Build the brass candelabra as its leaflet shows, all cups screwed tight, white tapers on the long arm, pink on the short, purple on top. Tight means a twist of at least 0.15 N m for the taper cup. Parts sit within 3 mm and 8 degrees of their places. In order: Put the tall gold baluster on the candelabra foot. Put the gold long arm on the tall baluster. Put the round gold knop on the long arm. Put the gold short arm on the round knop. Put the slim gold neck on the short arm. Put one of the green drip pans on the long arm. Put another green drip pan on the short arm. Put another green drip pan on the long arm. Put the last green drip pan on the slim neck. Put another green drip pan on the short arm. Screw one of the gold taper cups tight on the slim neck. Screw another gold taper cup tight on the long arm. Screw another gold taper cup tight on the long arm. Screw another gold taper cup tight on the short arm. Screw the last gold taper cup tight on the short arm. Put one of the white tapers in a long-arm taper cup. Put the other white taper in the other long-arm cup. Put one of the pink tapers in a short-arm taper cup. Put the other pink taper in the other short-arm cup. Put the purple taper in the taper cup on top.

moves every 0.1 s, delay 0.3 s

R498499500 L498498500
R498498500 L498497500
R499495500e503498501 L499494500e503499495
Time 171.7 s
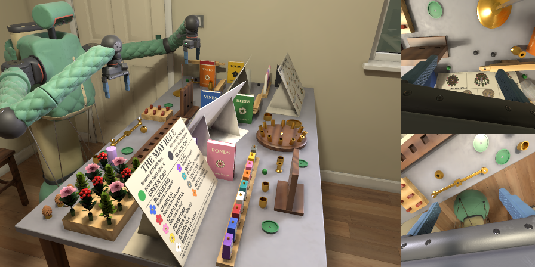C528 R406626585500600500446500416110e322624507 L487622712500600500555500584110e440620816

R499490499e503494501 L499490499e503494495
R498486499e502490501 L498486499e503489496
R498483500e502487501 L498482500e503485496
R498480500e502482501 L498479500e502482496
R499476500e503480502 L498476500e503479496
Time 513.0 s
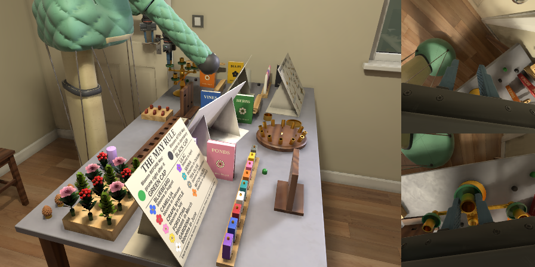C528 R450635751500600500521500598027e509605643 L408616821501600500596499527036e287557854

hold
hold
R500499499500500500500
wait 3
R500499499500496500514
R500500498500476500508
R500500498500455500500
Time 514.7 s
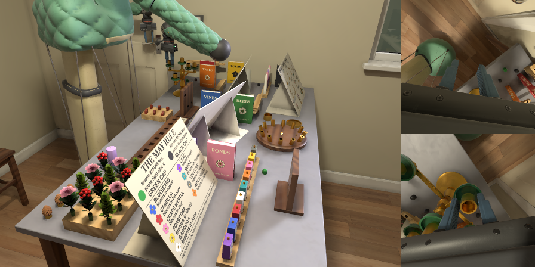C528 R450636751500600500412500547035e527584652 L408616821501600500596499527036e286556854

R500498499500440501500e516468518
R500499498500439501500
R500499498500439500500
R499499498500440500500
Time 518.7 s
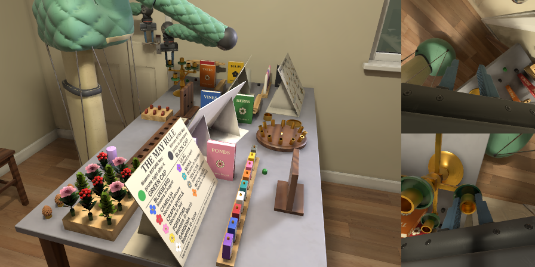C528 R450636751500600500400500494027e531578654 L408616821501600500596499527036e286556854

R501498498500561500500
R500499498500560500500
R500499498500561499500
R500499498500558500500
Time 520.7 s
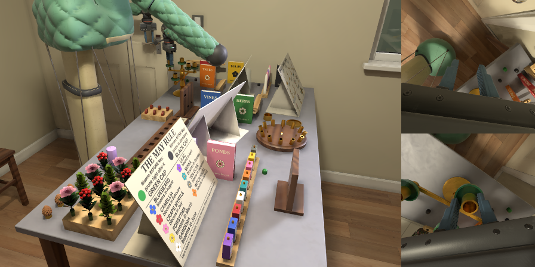C528 R450636750501600500432500574035e522592648 L408616821501600500596499527036e287556854

R500498499500440500500
R500499498500440501500
R500498498500439501500
R500498498500439500500e516466519
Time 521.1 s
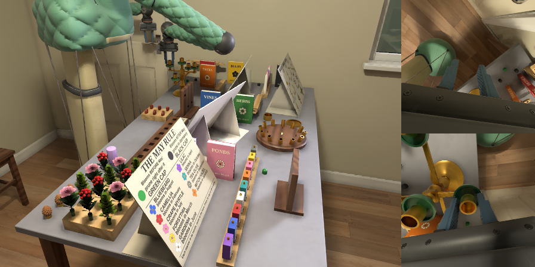C528 R450636751501600500400501507035e528582653 L408616821501600500596499527036e286556854

R500498499500440500500
R500498499500440500500
R500499499500440500500
R500499499500438500500
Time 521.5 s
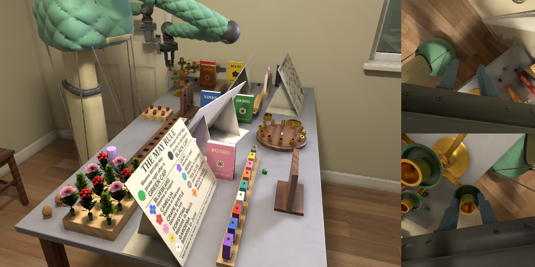C528 R450636751501600501432501427035e535569659 L408616821501600500596499527036e286556854

R500499498499438500500
R500498498499440500500e508467521
R500498499500439500500
R500499499500439500500
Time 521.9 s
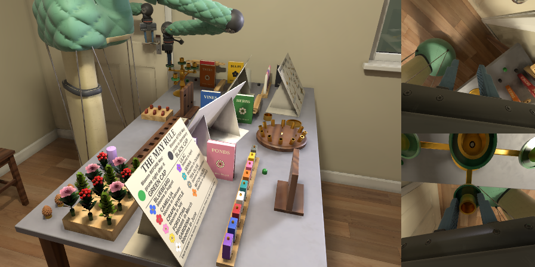C528 R450636751500600500523500403035e540554668 L408616821501600500596499527036e286556854

R500499498500439500500
R500499498500439500500e503464524
R500499498499440500500
R500498499499444500500
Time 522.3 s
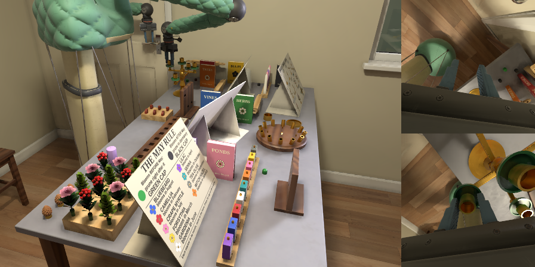C528 R450636751500600500590500456035e543540676 L408616821501600500596499527036e286556854

R500498499500464500500
R500499498500486500500
hold
R500499498
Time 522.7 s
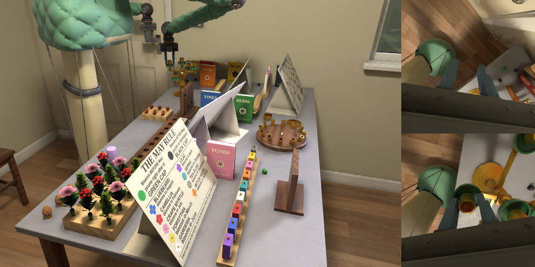C528 R450636751500600500597500525035e543529684 L408616821501600500596499527036e286556854

R500499499500504500482
R499499499500525500500
R499499499500547500500
R500499498500559500500
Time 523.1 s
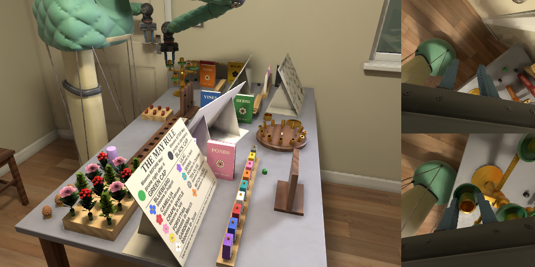C528 R450636751500600500596500528035e543528685 L408616821501600500596499527036e286556854

R501499498501561500500
R501499499501561500500
R501499499500560500500e496528483
R501499499500561500500
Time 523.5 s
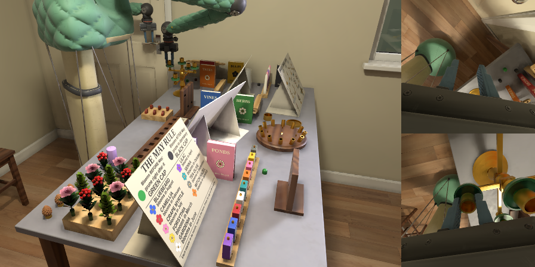C528 R449636751500600500593500464027e543537679 L408616821501600500596499527036e286556854

R501499499500560500500
R501499499500561500500
R501499498500560500500
R501499498500561500500
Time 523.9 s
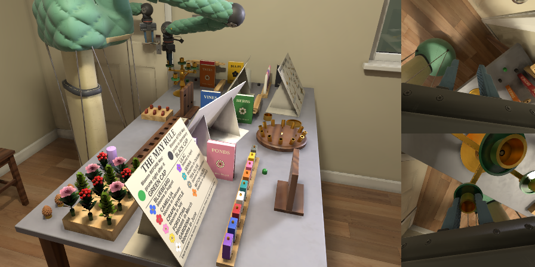C528 R450636751500600500521500402027e540554668 L408616821501600500596499527036e286556854

R501499498500561500500e489528485
R501499498500562499500
R501499498500560499500
R501499498500561500500
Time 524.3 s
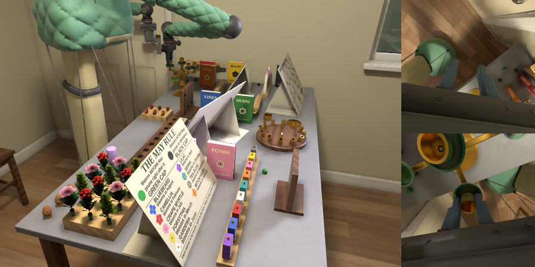C528 R450636751499600500438500421027e536566660 L408616821501600500596499527036e286556854

R501499497500561500500e485528486
R501499497500561500500
R500499497500560500500
R500499498500561500500
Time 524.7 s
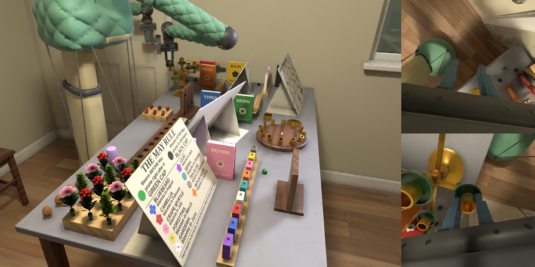C528 R450636751500600500400500497027e530579654 L408616821501600500596499527036e286556854

R500499498500562500500
R500499498500562500500e477530489
R500499498500561500500
R500499498500560500500
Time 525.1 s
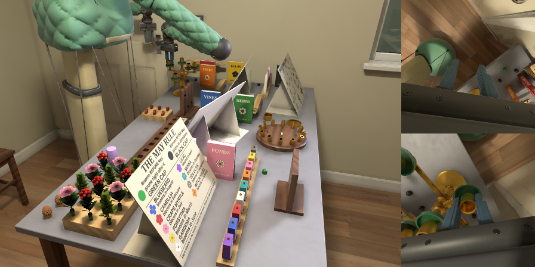C528 R450636751500600500425500567026e524588649 L408616821501600500596499527036e287556854

R500499498500557500500
R500499498500537500500
R500499498500514500500
hold
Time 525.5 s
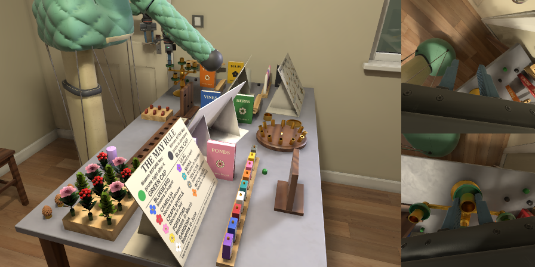C528 R450636750501600500504500600026e513601644 L408616821501600500596499527036e287556854

hold
R500499499500500500500
hold
hold
hold
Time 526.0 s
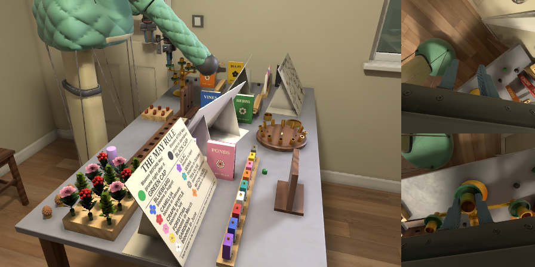C528 R450636750501600500526500596026e508607642 L408616821501600500596499527036e287556854

R500499499500500500500
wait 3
R500499499500496500514
R500499499500477501509
R500499498500456501500
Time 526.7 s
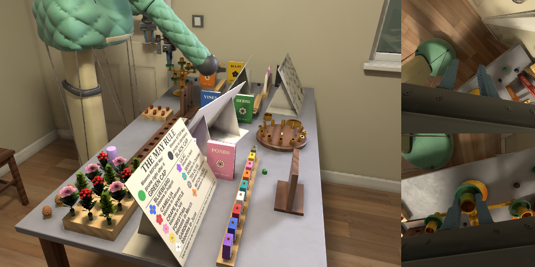C528 R450636750501600500527500596026e508607642 L408616821501600500596499527036e287556854

R500499498501445500500
R499499498501442500500
R500498498500439500500
R500498499500440500500
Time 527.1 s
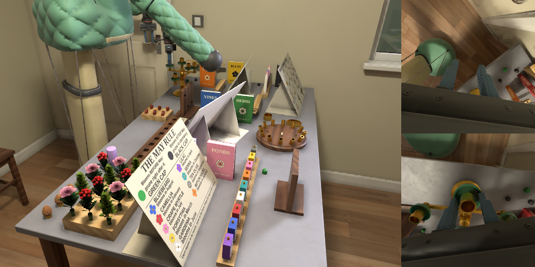C528 R450636750500600500486500599035e513602644 L408616821501600500596499527036e286556854

R500498499500438500500e524466518
R499499498500438501500
R500499499500440501500
R500499499500440500500
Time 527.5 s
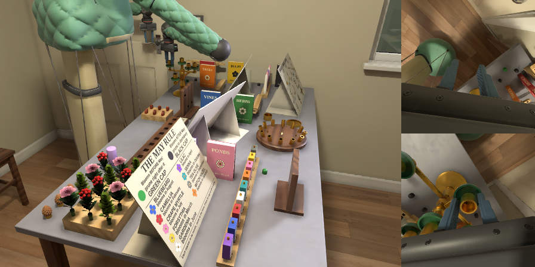C528 R450636751501600500409501542035e526586651 L408616821501600500596499527036e286556854

R500498499500439500500
R500498498500439500500e516467518
R500498498500439500500
R500498498500440500500
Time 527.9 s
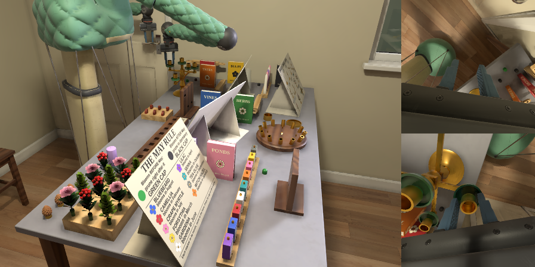C528 R450636751500600500409500458035e533573657 L408616821501600500596499527036e286556854

R499499498499441501500
R500499499500439500500
R500499499500440500500e509468521
R500498498500440500500
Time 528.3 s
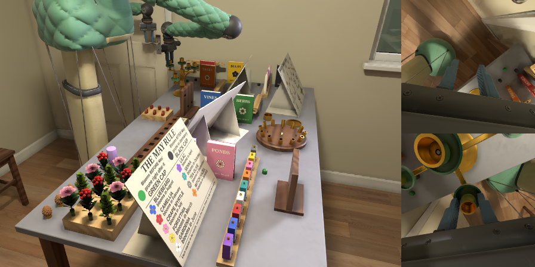C528 R450636751500600501464501407035e537564662 L408616821501600500596499527036e286556854

R500498498500440500500
R500498498500440500500
R500498498499439500500e504466524
R499499499499440500500
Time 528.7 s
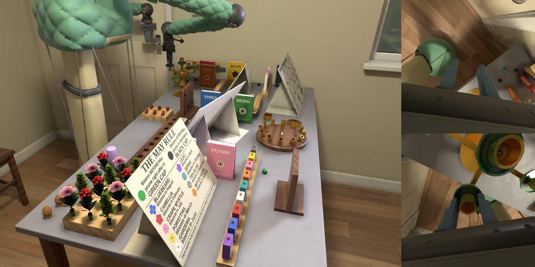C528 R450636751500600501549500413035e541551670 L408616821501600500596499527036e286556854

R500499499500440500500
R499499499500440500500
R500498498500459500500
R500498498500482500500
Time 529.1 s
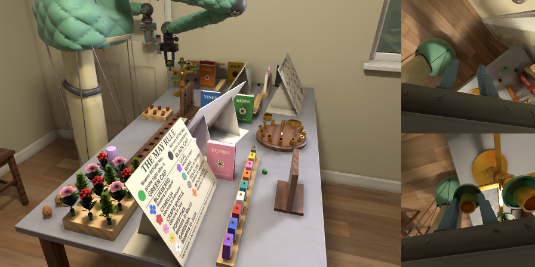C528 R449636751500600500600500493035e543534680 L408616821501600500596499527036e286556854

hold
R500499498
R499499499500502500482
R499499499500520500500e500509496
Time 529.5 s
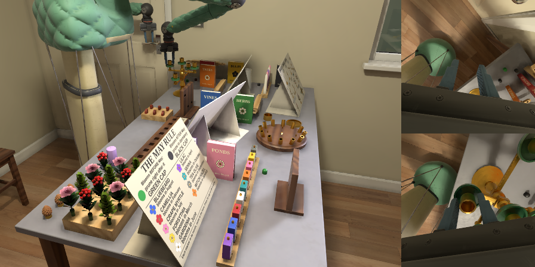C528 R450636751500600500595500530035e543529684 L408616821501600500596499527036e286556854

R500499499500543500500
R500500498500557500500
R500500498500561500500
R500500499500560500500e497531481
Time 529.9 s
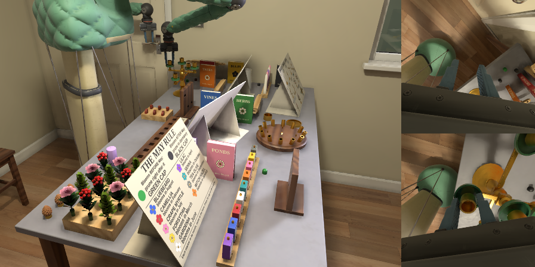C528 R449636751500600500599500511027e543530684 L408616821501600500596499527036e286556854

R500500499500562500500
R500500499501561500500
R501500499501561500500
R501500498500561500500e493529482
